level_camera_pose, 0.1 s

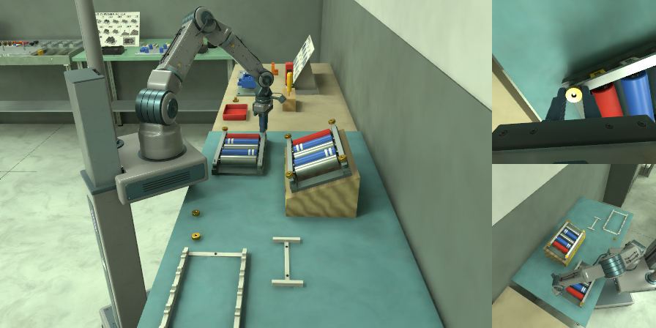R 56 724 1742, -1 100 0, -40 0 -92, 24. Base. Camera 1637, -1 46 89, 100 3 0
R514681686499600500460500408024 B500500500

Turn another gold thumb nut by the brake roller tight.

R515681685500600500420500441000
